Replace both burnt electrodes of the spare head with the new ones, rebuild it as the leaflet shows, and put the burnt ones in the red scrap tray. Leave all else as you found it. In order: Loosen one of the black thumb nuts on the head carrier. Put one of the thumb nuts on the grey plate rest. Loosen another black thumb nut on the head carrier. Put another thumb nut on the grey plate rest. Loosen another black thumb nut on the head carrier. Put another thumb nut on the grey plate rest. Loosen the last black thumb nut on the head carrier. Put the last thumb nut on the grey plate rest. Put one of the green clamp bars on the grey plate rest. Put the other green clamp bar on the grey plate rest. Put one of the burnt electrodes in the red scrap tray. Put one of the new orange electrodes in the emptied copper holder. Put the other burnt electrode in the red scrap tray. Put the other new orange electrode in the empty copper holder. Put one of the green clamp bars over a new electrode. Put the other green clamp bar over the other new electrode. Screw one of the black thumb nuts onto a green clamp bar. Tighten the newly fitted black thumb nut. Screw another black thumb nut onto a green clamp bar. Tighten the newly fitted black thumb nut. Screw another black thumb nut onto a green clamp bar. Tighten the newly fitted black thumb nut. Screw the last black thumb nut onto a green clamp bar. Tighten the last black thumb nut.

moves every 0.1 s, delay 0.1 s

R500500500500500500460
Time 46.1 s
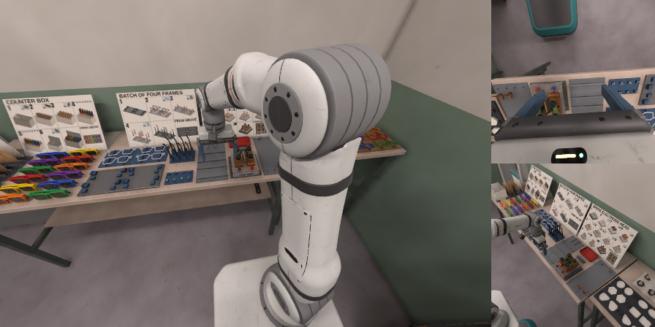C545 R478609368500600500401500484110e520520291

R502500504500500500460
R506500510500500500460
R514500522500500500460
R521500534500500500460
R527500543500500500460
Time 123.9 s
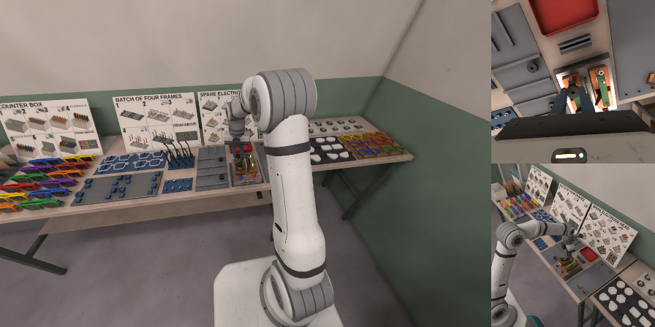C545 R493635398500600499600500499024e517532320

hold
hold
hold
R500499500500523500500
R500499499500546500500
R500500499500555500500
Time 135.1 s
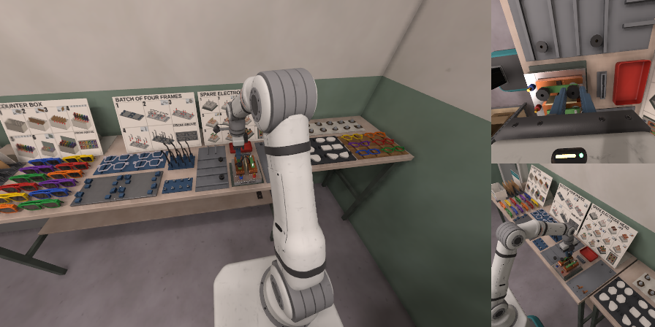C545 R494635398500600500487500599025e517532320

R500500499500444500500
R500500499500444500500
R500500499500444500500
R500500499500445500500
R500500499500445501500
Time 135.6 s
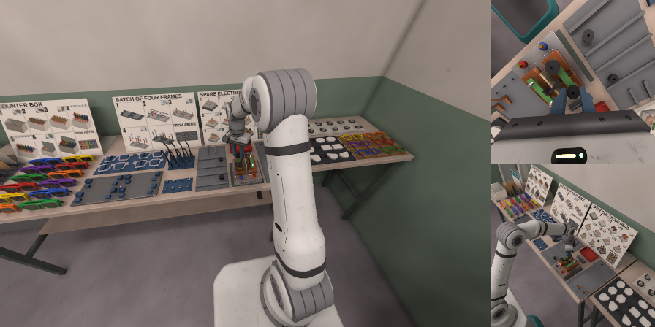C545 R494635399500600500408500539025e517532320

R500500499500444501500
R500500499500444500500
R500499499500445500500
R500499499500445500500
R500499499500444500500
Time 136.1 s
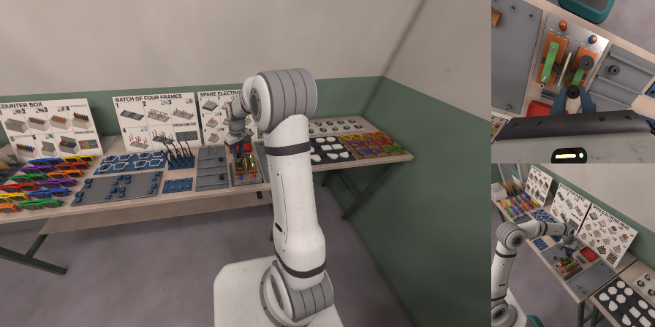C545 R494635399499600500425500434025e517532320

R500499499500444500500
R500499499500444500500
R500499499500445500500
R500499499500445500500
R500499499500444500500
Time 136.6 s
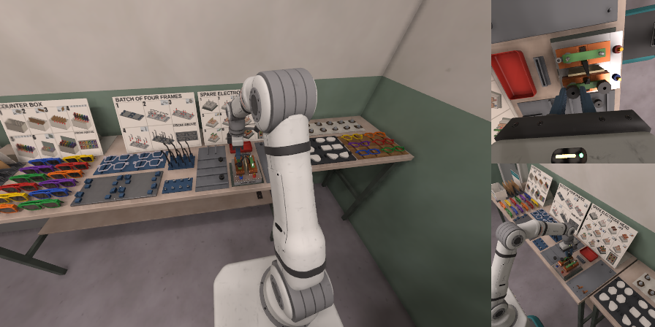C545 R493635399499600500508500400025e517532320

R500499499500444500500
R500499499500444500500
R500499499500445500500
R500499500500445500500
R500499500500448500514
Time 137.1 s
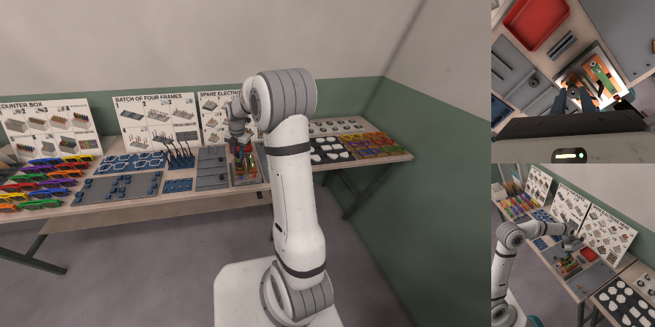C545 R493635398500600499589500455025e517532320

R500499500500467501506
R500499500500488501500
R500500500500498500500
hold
hold
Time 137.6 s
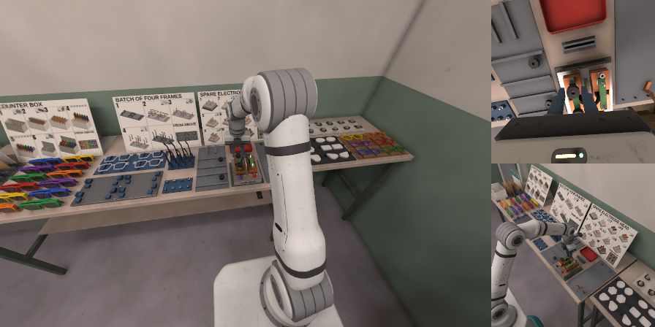C545 R493635398500600499600500504031e517532320

hold
R500500500500523500500
R500500500500546500500
R501500500500555500500
R501499500500555500500
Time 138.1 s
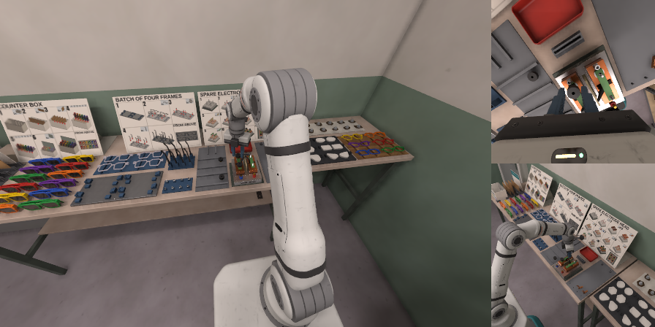C545 R493635398500600499592500462031e517532320

R500499500500556500500
R500500499499556500500
R500500499499555500500
R500500500500555499500
R500500500500556499500
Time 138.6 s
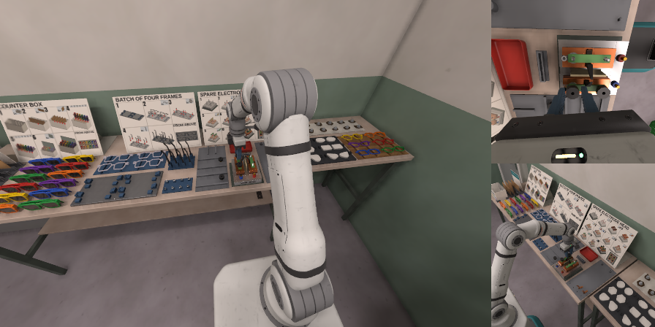C545 R493635398499600499515500401031e517532320

R500500500500556500500
R501500500500556500500
R500500500500555500500
R500500500500555500500
R500500500500556500500
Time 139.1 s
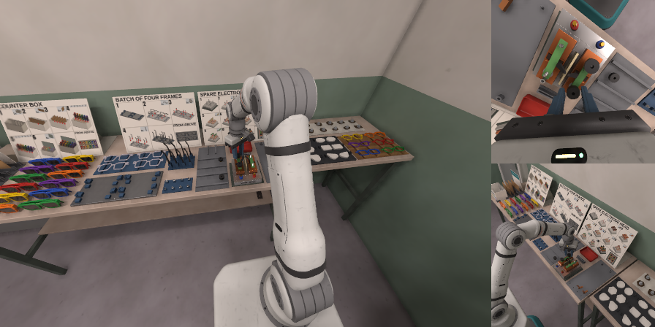C545 R494635399500600500430500429031e517532320

R500499499500556500500
R499499499500555500500
R500500500500555500500
R500500500499556500500
R500500500500556500500
